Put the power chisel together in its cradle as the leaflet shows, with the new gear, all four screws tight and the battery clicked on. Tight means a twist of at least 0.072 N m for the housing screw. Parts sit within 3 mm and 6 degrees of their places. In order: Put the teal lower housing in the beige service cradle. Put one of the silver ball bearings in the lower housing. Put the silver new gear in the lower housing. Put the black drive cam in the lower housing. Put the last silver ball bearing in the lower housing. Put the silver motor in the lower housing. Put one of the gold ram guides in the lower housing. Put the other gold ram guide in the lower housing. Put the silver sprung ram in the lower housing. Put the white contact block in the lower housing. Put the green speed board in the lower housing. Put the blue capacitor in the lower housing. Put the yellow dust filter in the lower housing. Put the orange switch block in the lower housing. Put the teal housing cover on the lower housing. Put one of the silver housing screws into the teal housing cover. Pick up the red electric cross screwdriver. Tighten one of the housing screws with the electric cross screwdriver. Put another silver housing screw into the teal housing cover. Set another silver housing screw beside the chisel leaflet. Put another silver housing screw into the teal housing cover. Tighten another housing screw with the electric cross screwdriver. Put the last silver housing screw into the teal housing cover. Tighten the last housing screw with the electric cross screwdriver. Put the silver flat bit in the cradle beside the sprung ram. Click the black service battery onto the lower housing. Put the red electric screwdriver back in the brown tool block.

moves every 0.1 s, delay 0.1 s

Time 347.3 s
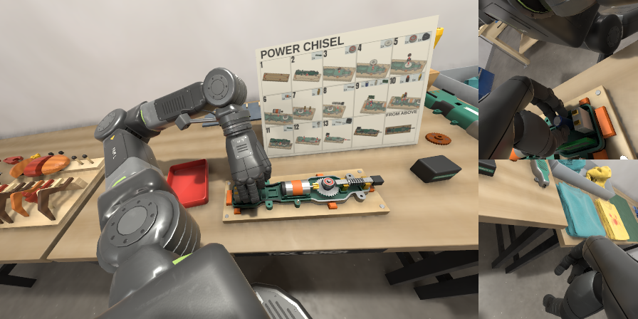C546 R609557223507600495566499575018t515524624i515570625m506543574r490541566l478539559e601546139 L491581301506600497481504598007t516462622i523438625m506441624r490457556l478459551e414552334 E554539

L500499500
L499499501
hold
hold
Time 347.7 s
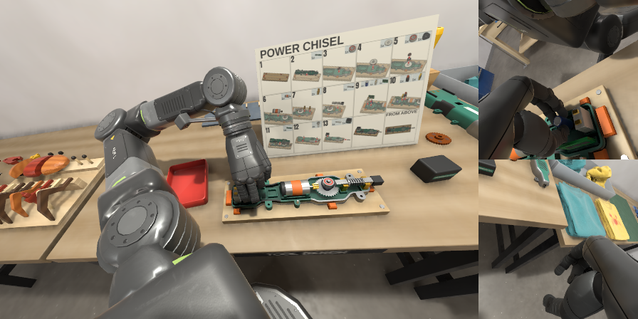C546 R609556223507600494566499575018t515524624i515570625m506543574r490541566l478539559e601546139 L491580301506600498481504598007t515462622i523438625m506441624r490457556l478459551e414551334 E554539

Lt500490497i499508498
hold
hold
L499499499
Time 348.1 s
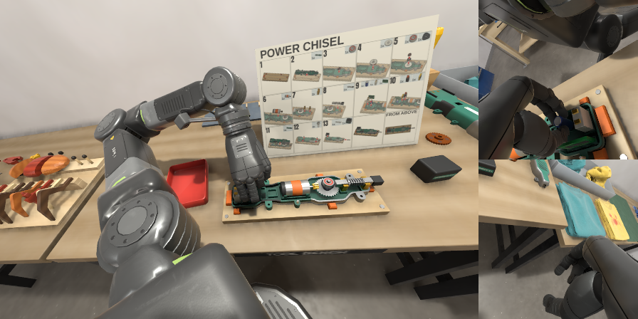C546 R609556223507600494566499575018t515524624i515570625m506543574r490541566l478539559e601546139 L491580301506600498481504598008t515462623i523439625m506441624r490457556l478459551e414551334 E554539

hold
hold
hold
L499499499
L498499499
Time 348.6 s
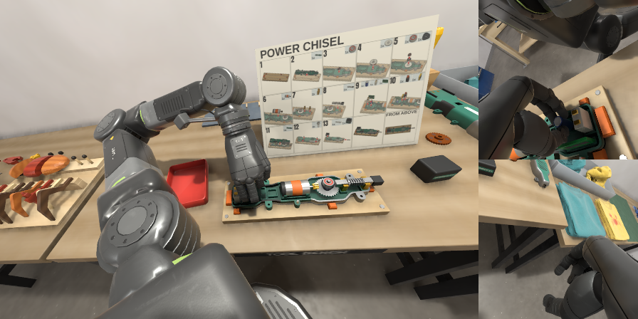C546 R609556223507600494566499575018t515524624i515570625m506543574r490541566l478539559e601546139 L491580301506600498481504598008t515463623i523439625m506441624r490457556l478459551e413551334 E554539

Lt502489496
hold
hold
L500501500
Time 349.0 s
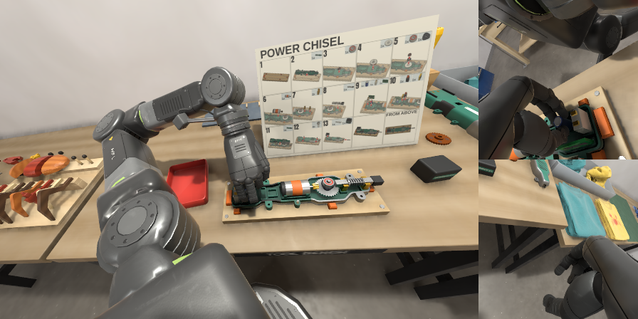C546 R609556223507600494566499575018t515524624i515570625m506543574r490541566l478539559e601546139 L491580301506600498481504598007t515462623i523439625m506441624r490457556l478459551e413551333 E554539

L500502500
hold
hold
hold
